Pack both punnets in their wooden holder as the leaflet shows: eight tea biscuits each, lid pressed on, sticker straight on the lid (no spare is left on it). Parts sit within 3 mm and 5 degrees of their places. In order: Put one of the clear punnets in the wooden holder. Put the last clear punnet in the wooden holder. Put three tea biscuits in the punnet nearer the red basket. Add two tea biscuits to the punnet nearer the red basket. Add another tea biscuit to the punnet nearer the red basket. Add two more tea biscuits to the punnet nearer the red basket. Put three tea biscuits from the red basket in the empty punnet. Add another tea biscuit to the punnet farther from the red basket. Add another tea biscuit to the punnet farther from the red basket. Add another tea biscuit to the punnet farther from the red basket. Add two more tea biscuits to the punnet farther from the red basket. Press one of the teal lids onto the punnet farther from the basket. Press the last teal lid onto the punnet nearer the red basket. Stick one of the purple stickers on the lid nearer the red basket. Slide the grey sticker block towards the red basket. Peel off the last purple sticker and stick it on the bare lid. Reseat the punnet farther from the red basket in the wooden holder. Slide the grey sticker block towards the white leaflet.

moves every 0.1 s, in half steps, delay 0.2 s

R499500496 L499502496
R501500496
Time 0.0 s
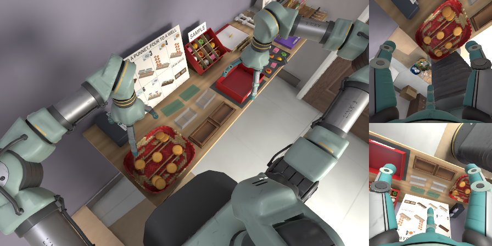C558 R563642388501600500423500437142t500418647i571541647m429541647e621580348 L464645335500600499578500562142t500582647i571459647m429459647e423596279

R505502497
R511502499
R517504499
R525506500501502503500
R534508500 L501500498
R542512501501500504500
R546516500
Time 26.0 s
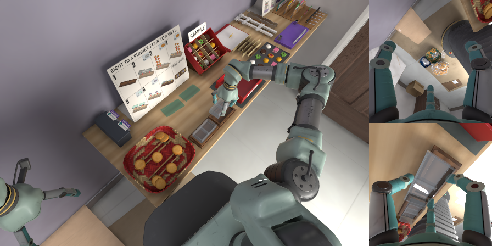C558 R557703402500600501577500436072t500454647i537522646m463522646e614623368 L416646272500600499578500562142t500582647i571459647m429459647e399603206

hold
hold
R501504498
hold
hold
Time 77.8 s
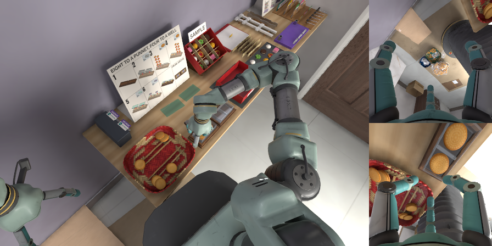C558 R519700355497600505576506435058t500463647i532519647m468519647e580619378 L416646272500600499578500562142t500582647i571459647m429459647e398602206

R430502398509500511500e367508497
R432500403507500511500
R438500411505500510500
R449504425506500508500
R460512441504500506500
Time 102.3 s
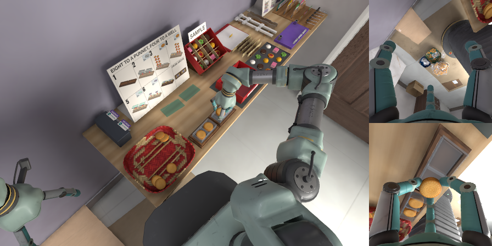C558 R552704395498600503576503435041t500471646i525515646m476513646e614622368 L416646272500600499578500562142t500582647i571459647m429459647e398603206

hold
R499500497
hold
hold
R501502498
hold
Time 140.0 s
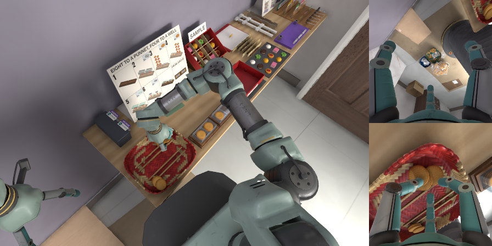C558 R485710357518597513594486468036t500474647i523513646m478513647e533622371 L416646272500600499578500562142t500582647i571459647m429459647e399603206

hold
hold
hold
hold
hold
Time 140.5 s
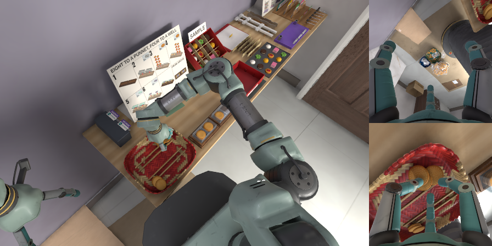C558 R485710357518597513594486468036t500474647i523513646m478513647e533622371 L416646272500600499578500562142t500582647i571459647m429459647e399603206

Rt500499500
hold
hold
hold
hold
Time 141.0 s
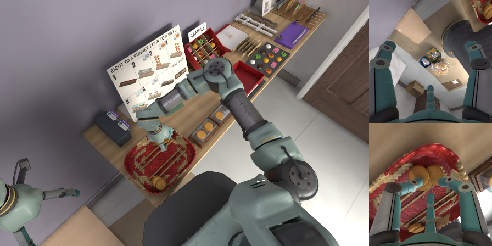C558 R485710357519597513594486468036t500474647i523513646m478513647e533622371 L416646272500600499578500562142t500582647i571459647m429459647e399603206

hold
hold
hold
hold
Rt500501500
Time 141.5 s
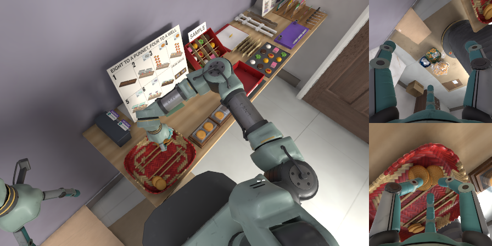C558 R485710357519597513594486468036t500474647i523513646m478513647e533622371 L416646272500600499578500562142t500582647i571459647m429459647e399603206

hold
hold
hold
hold
hold
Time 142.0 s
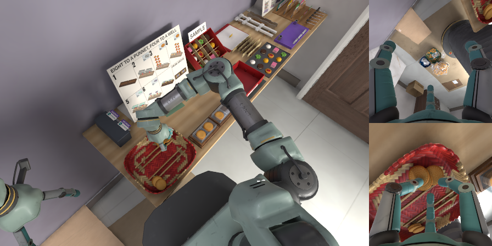C558 R485710357519597513594486468036t500475647i523513646m478513647e533622371 L416646272500600499578500562142t500582647i571459647m429459647e399603206

hold
hold
hold
Rt500499500
hold
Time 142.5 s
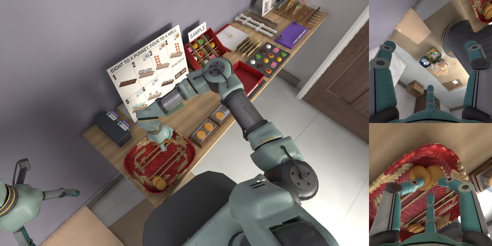C558 R485710357519597513594486468035t500475647i523513646m478513647e533622371 L416646272500600499578500562142t500582647i571459647m429459647e399603206

hold
hold
hold
hold
hold
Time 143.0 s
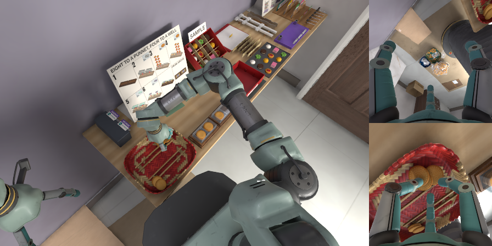C558 R485710357519597513594486468036t500474646i523513646m478513647e533622371 L416646272500600499578500562142t500582647i571459647m429459647e399603206

hold
hold
hold
Rt500501500
hold
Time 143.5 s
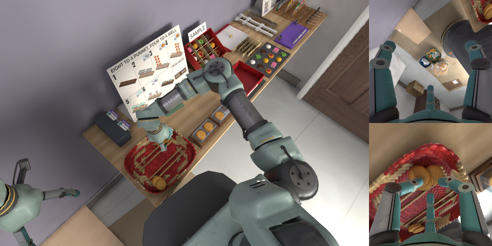C558 R485710357519597513594486468036t500474646i523513646m478513647e533622371 L416646272500600499578500562142t500582647i571459647m429459647e399603206

hold
R501502498
R499502496
R497502491
R495502488
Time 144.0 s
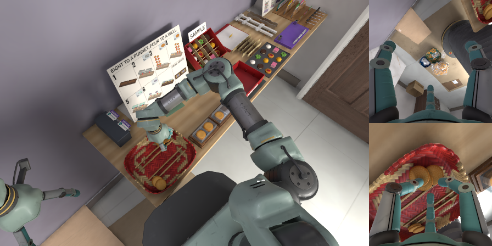C558 R485710357519597513594486468035t500475646i523513646m478513647e533622371 L416646272500600499578500562142t500582647i571459647m429459647e399603206

R495502488t500499500
R495502488
R496502486
R496502486
R497502484
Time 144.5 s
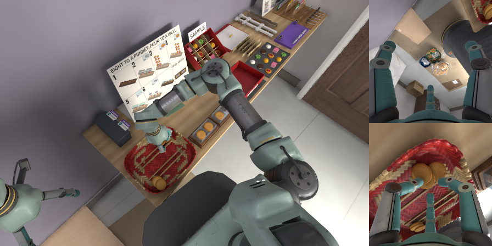C558 R484710355519597513594486468036t500474646i523513646m478513647e532622370 L416646272500600499578500562142t500582647i571459647m429459647e399603206

R499502485
R500502485
R502502486
R503500484
R503500484
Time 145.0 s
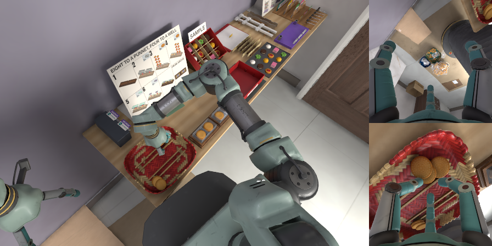C558 R483710352519597513594486468036t500474646i523513646m478513647e530622369 L416646272500600499578500562142t500582647i571459647m429459647e399603206

R505500485
R505500485
R507500485
R506500487
R505500491
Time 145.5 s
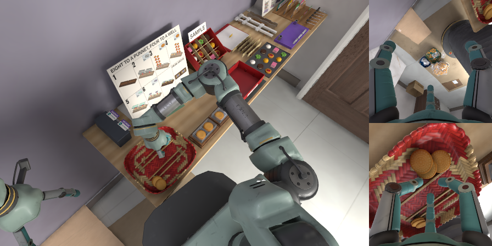C558 R483710349519597513594486468036t500474646i523513646m478513647e529622369 L416646272500600499578500562142t500582647i571459647m429459647e398603206

hold
R503502497
hold
hold
hold
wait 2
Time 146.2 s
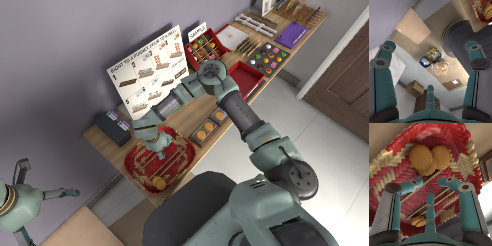C558 R483710348519597513594486468036t500474646i523513646m478513647e529622369 L416646272500600499578500562142t500582647i571459647m429459647e399603206

hold
R503500499500504500500
R503498499502508501500
R503494499502518501500
R502492501503526503500t500496500i504502500m496503500
R502488501503536503500t500487500i511506500m488507500
R501486503503542503500i511506500
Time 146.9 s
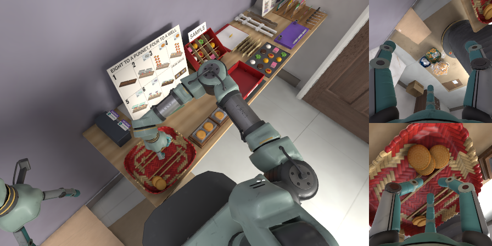C558 R483709348519597512592487463036t500474646i523513646m478513647e529622369 L416646272500600499578500562142t500582647i571459647m429459647e399603206

R501484503503546503500t500491500
R503486505506548502500
R500488506506548502500
R499492508506548502500
R501494511505548504500
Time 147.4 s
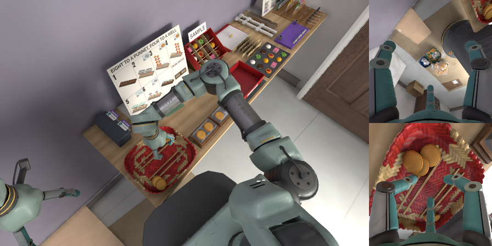C558 R483706349521597509575490435062t500461647i534519646m466520647e530622370 L416646272500600499578500562142t500582647i571459647m429459647e399603206

R500496513505548504500
R500498515505550504500
R497500516505550504500
R497502516503548503500
R496502518503548503500
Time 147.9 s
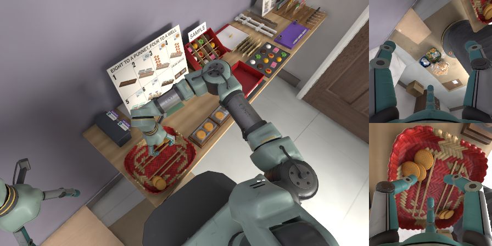C558 R483705351521598505550494413063t500460647i534520646m466520647e532624371 L416646272500600499578500562142t500582647i571459647m429459647e398603206

R498504518504548501500
R498504518506548502500
R496504518506548502500
R496502518505548504500
R497502516505550504500
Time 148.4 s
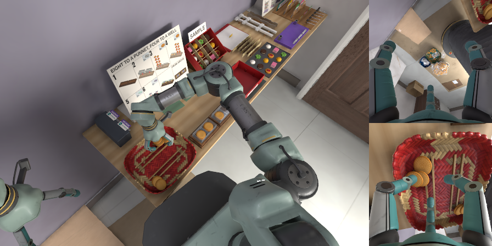C558 R481705354521598501519497402063t500460647i534520646m466520647e534627372 L416646272500600499578500562142t500582647i571459647m429459647e399603206

R498504514505548504500
R498504512505544504500
R499506508504538501500
R499510508504526501500
R499516508502516501500
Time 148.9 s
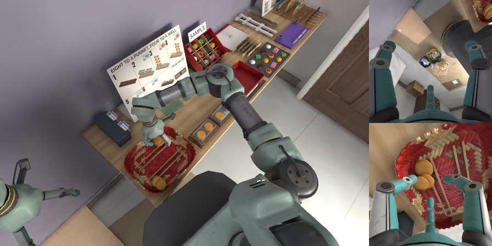C558 R480706357518598498487500401063t500460647i534520646m466520647e536629372 L416646272500600499578500562142t500582647i571459647m429459647e398603206

R500520506
R501520504
R502514501
hold
hold
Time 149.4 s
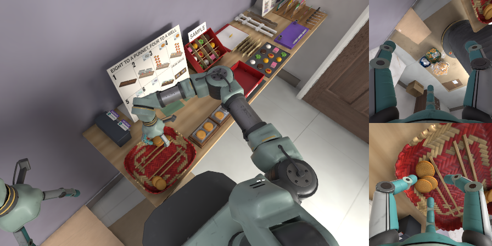C558 R480709358518598498480501402063t500460647i534520646m466520647e536632372 L416646272500600499578500562142t500582647i571459647m429459647e398603206

hold
R503504499
R503506499
R502512501497500501500
R502516501
R504518501497500501500
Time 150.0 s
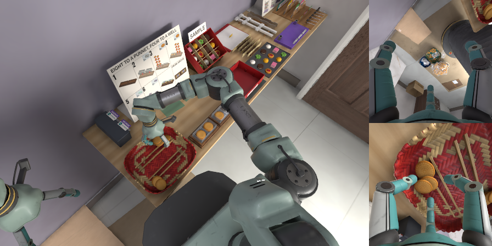C558 R480709358518598498480501402063t500460647i534520646m466520647e536632372 L416646272500600499578500562142t500582647i571459647m429459647e399603206

R504518501497500501500
R504514501
R502512501
hold
hold
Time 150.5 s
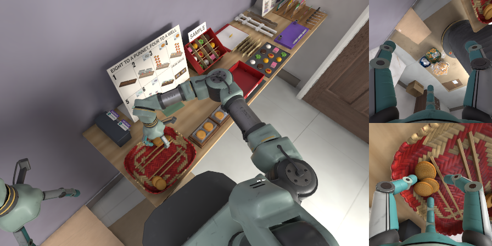C558 R480712358518598496480499402063t500460647i534520646m466520647e536634372 L416646272500600499578500562142t500582647i571459647m429459647e398603206

hold
hold
hold
hold
Rt500505500i496498500m504498500
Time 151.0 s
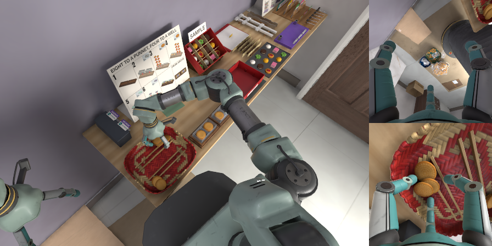C558 R480713358517598496480499402063t500460647i534520646m466520647e536635372 L416646272500600499578500562142t500582647i571459647m429459647e398603206

hold
Rt500505500i496498500m504498500
Rt500505500i496498500m504497500
Rt500502500m503498500
Rt500505498i494496498m507496498
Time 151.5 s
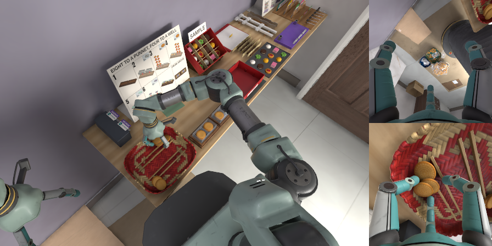C558 R480713358518598496480499402053t500466647i530517646m470518647e536635372 L416646272500600499578500562142t500582647i571459647m429459647e398603206

Rt500505498i494497498
Rt500507498i494497498m508495497
Rt500506499m506494498
Rm505493498
Ri499499500
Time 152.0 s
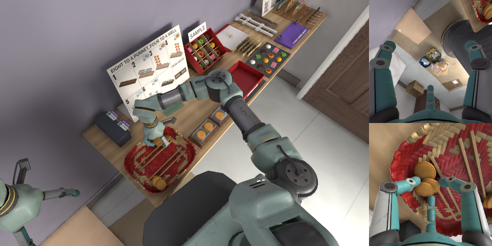C558 R480713358518598496480499402045t500468646i523514645m473518646e536635372 L416646272500600499578500562142t500582647i571459647m429459647e398603206

Rm505492498
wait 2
R503498499
R503496499
R503490499i499500500m504492499
R503488499t500504499m503493499
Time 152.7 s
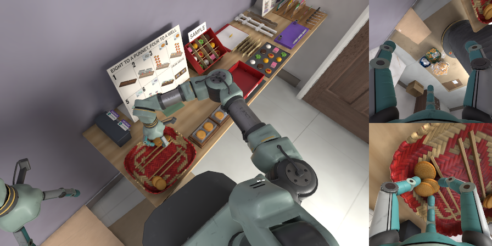C558 R480713358517598496480499402044t500468646i523513645m473518646e536635372 L416646272500600499578500562142t500582647i571459647m429459647e398603206

R503486499i501500500
R503486499
R502482501i500500501m504499499
R502480501t500497501i504503502m498504501
R502474501
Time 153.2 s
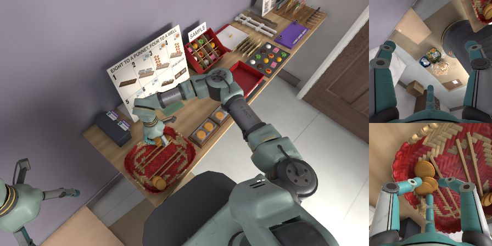C558 R480710358517598496480499402039t500472645i523513645m475511645e536633372 L416646272500600499578500562142t500582647i571459647m429459647e398603206

R504472499i504502501
R504470499
R504474499
R503482499
R503488499
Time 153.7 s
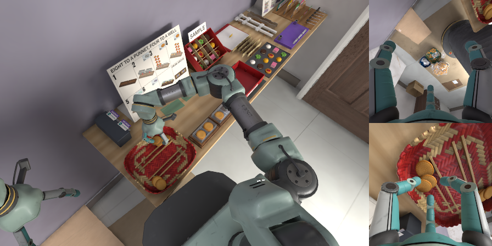C558 R480705358517598496480499402046t500469646i527515647m473515646e537629373 L416646272500600499578500562142t500582647i571459647m429459647e398603206

hold
hold
hold
hold
R502504501t500493500i506503500m494504500
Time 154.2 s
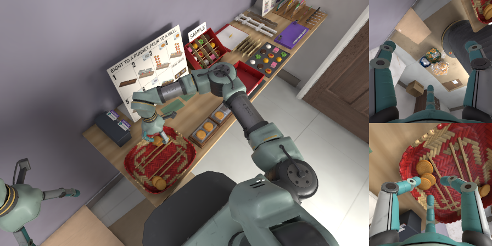C558 R480703358518598496480499402046t500469646i527516647m473515646e537628373 L416646272500600499578500562142t500582647i571459647m429459647e398603206

R502508501499500502500
R500514500499500504500i505503500
R500518500498502506500
R497524501498502508500
R497526501496502507500
R497526503496502507500
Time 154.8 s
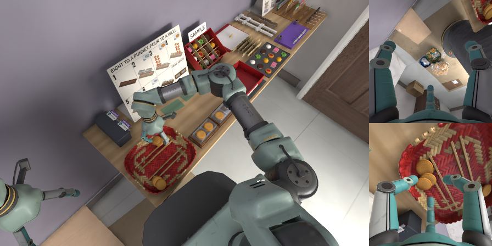C558 R479704358516599495480498402060t500462646i533519647m467519646e538629373 L416646272500600499578500562142t500582647i571459647m429459647e398603206

R497522501
R500522500
R500520500
R502518501
R502518501
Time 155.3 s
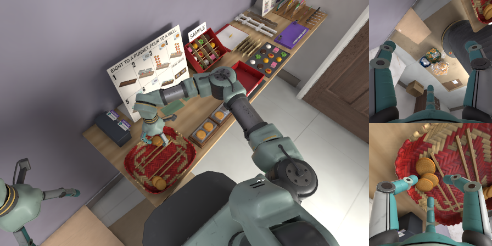C558 R478709359512599493479495402060t500462646i533519647m467519646e539633373 L416646272500600499578500562142t500582647i571459647m429459647e398603206

R503518499
R503518499
R503516499
R503512499
R503508499
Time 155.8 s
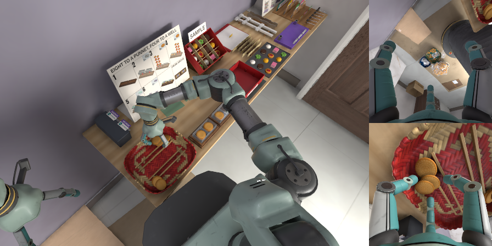C558 R478712359512599493479495402060t500462646i533519647m467519646e539636373 L416646272500600499578500562142t500582647i571459647m429459647e398603206

hold
hold
hold
Rt500504500i496498500m503498500
Rt500505500m504498500
Ri495498500m504498500
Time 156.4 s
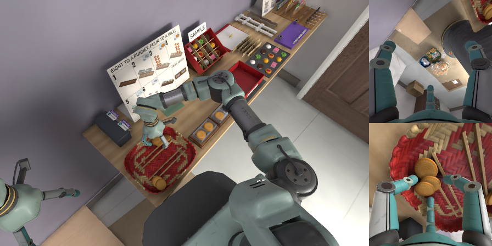C558 R478713359512599493479495402059t500463646i533519647m467519646e538636373 L416646272500600499578500562142t500582647i571459647m429459647e398603206

Rt500504500i496498500m504498500
Rt500504500i496498500m504498500
Rt500501500m502498500
Rt500504499i495497498m506496498
Ri495497498m506495498
